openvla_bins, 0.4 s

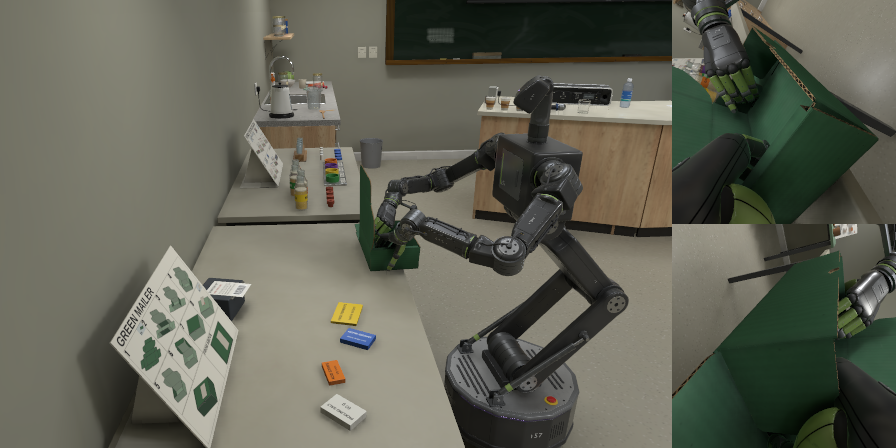R 146 53 1969, -61 77 20, 12 34 -93, 0, tips 14 34 122, 18 46 122, 5 46 125, -12 46 121, -28 87 110. L 174 133 1751, -33 89 32, 11 38 -92, 52, tips 16 -20 124, 21 -88 125, 4 -86 126, -13 -81 122, -27 -71 109. Base. Camera 1610, -1 -93 -38

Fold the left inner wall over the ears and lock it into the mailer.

128 128 128 128 128 128 0 128 128 128 128 128 128 128 128 128 128 128 128 128 128 128 128 129 125 143 132 132 118 128 122 126 128 132 128 128 130 127 128 128 128 129 119 128 128 128 128
